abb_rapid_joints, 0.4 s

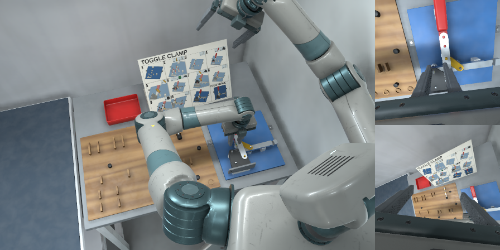R joints 84 -10 -49 69 62 -97 72, 683 221 557, 23 43 -87, -2 -89 -45, 128. L joints 54 28 -80 100 57 -88 93, 536 103 99, 0 0 -100, 38 -93 0, 31. Torso joints 929. Camera -100 211 1292, 50 8 -86, 13 -99 -1
T_ROB_R: MoveAbsJ [84.3,-9.8,-49.0,69.5,62.2,-96.9,72.2], vmax, fine, tool0;
T_ROB_R: g_MoveTo 128.0;
T_ROB_L: MoveAbsJ [53.9,27.7,-80.2,100.5,57.0,-87.8,92.9], vmax, fine, tool0;
T_ROB_L: g_MoveTo 30.5;
Set_torso [928.7];

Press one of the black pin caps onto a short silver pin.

T_ROB_R: MoveAbsJ [84.4,-9.7,-48.9,69.5,62.3,-96.9,72.2], vmax, fine, tool0;
T_ROB_L: MoveAbsJ [52.2,41.2,-78.3,104.6,59.2,-83.6,84.5], vmax, fine, tool0;
